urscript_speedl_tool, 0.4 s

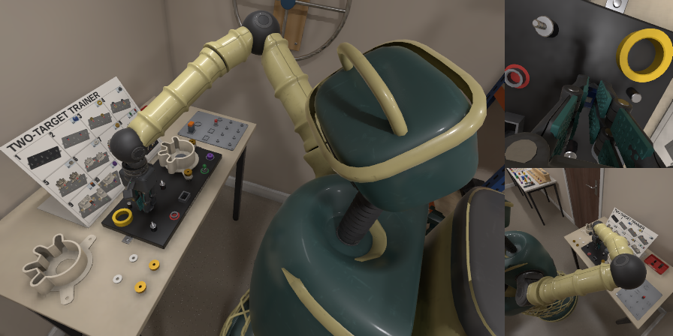R -266 687 509, 0 100 0, -95 0 31, 13. Base. Camera 737, 7 70 71, 100 -9 0

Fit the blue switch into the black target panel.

speedl(in_tool([-0.002, 0.001, 0.025, 0.00, 0.00, 0.00]), a=5)
rq_move(254)
set_base([0.000, 0.000, 0.000])
